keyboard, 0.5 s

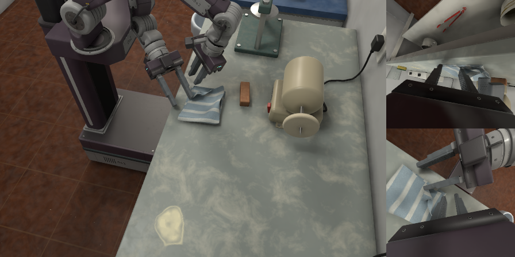R 5 729 745, -32 94 15, -49 -30 82, 24. L -39 748 666, 46 53 -71, 84 -1 54, 49. Camera 772, 0 81 59, 100 0 0

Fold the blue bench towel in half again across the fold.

R> d19 r21 s7 k2 e1 l3
